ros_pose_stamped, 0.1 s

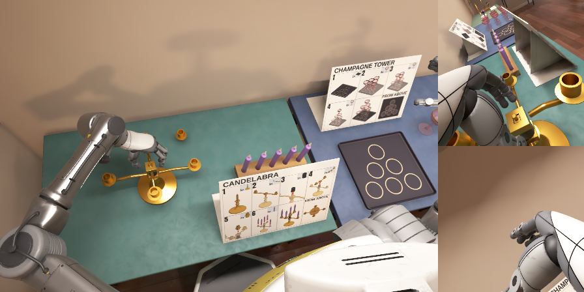R 317 -593 558, 86 51 -11, 51 -80 30, 104, tips 9 -10 133, 25 112 135, 7 113 135, -11 113 131. L 600 128 221, -18 4 -98, 25 97 -1, 56, tips 13 -14 134, 26 -87 135, 7 -87 135, -11 -44 71. Base. Camera 185 171 1123, 36 -28 -89, -50 -86 7
right_pose: {position: {x: 0.3165, y: -0.5930, z: 0.5582}, orientation: {x: -0.681, y: -0.305, z: -0.661, w: 0.075}}
right_gripper: {position: 0.1037}
right_thumb: {thumb_x: 0.0088, thumb_y: -0.0099, thumb_z: 0.1331}
right_index: {index_x: 0.0249, index_y: 0.1122, index_z: 0.1349}
right_middle: {middle_x: 0.0065, middle_y: 0.1127, middle_z: 0.1353}
right_ring: {ring_x: -0.0114, ring_y: 0.1131, ring_z: 0.1313}
left_pose: {position: {x: 0.6001, y: 0.1276, z: 0.2210}, orientation: {x: -0.126, y: -0.987, z: -0.009, w: 0.094}}
left_gripper: {position: 0.0563}
left_thumb: {thumb_x: 0.0127, thumb_y: -0.0144, thumb_z: 0.1338}
left_index: {index_x: 0.0260, index_y: -0.0870, index_z: 0.1352}
left_middle: {middle_x: 0.0065, middle_y: -0.0869, middle_z: 0.1354}
left_ring: {ring_x: -0.0110, ring_y: -0.0439, ring_z: 0.0710}
base: {forward: 0.0000, left: 0.0000, turn_left: 0.000}

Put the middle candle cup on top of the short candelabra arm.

right_pose: {position: {x: 0.3162, y: -0.5931, z: 0.5582}, orientation: {x: -0.681, y: -0.305, z: -0.661, w: 0.074}}
left_pose: {position: {x: 0.6057, y: 0.1233, z: 0.2530}, orientation: {x: -0.107, y: -0.990, z: -0.009, w: 0.094}}
left_gripper: {position: 0.0556}
left_thumb: {thumb_x: 0.0124, thumb_y: -0.0150, thumb_z: 0.1336}
left_index: {index_x: 0.0260, index_y: -0.0867, index_z: 0.1351}
left_middle: {middle_x: 0.0065, middle_y: -0.0860, middle_z: 0.1354}
left_ring: {ring_x: -0.0110, ring_y: -0.0440, ring_z: 0.0707}
